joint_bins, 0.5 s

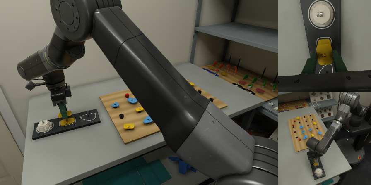R joints -35 61 53 0 66 -55, 640 329 66, 0 0 -100, 100 0 0, 35. Torso joints 447. Base. Camera -32 250 519, 80 -31 -52, -37 -93 -2

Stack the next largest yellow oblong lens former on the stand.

129 128 129 128 127 127 70 128 128 128 128
